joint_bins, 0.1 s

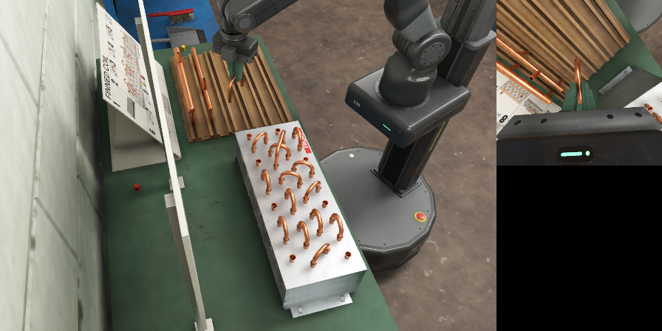R joints 20 37 81 0 63 -48, 522 -234 169, -1 0 -100, -47 88 1, 8. Torso joints 456. Base. Camera 1034 532 926, -37 -50 -78, -81 58 1

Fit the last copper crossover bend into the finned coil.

122 125 129 128 130 148 0 128 128 128 128
